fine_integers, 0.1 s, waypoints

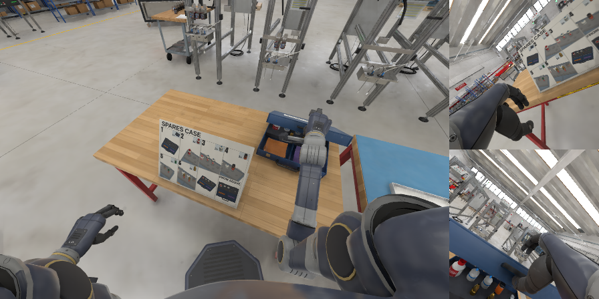R 535 -439 250, 60 -42 -68, 56 -39 73, 57, tips 15 12 124, 23 84 125, 6 84 125, -10 40 66, -21 39 60. L 277 338 138, 41 -9 -91, -88 20 -42, 31, tips 15 -24 124, 23 -69 125, 7 -70 125, -10 -40 66, -21 -39 59. Base. Head -8 52. Camera 106 -10 690, 61 -9 -79, -14 -99 0
53500,-43855,25021,21023,10999,4799,5702,1517,1208,12424,2345,8419,12522,597,8401,12547,-979,4031,6626,-2149,3899,5970,27744,33836,13799,-17701,22028,-4861,3072,1476,-2401,12409,2341,-6931,12498,657,-7014,12539,-989,-4043,6557,-2115,-3919,5930,0,0,0,-1391,9067

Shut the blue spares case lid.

53208,-43623,24418,21060,11043,4735,5593,1525,1287,12448,2338,8352,12529,593,8420,12550,-982,4052,6591,-2109,3909,5916,27767,33765,13819,-17705,22030,-4870,3078,1487,-2384,12409,2327,-6914,12544,658,-6901,12569,-997,-4129,6430,-2163,-3953,5911,81,10,-3,-1408,9060
